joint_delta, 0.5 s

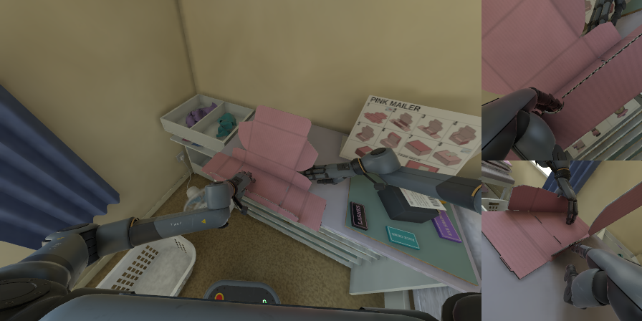R joints 55 77 -94 71 -20 53 67, 531 -338 775, 2 9 -100, 21 97 10, 49, tips 28 82 93, 33 142 97, 6 153 101, -22 144 97. L joints 26 43 -67 115 -2 -52 60, 490 6 765, 19 -9 -98, -86 46 -21, 96, tips 17 13 121, 29 -107 123, 6 -108 125, -18 -107 121. Torso joints 609. Base. Head 3 48. Camera 124 5 1362, 67 3 -74, 5 -100 0

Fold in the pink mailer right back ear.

R513535478577440441551499t501500499i500501499m500500500r500500500 L519493489480554491482493t500500501i500499500m500512503r500501500 T499 B500500500 E501500
